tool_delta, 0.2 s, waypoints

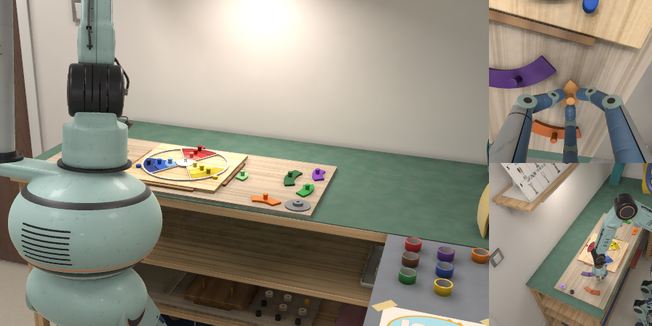R -420 702 1812, 0 100 0, -58 0 -82, 21, tips 0 -18 146, 16 9 147, -16 9 147. Base. Camera 734, 1 36 93, 100 -2 0

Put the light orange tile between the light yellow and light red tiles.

R500500501500500500499t500500501i500500500m500500500
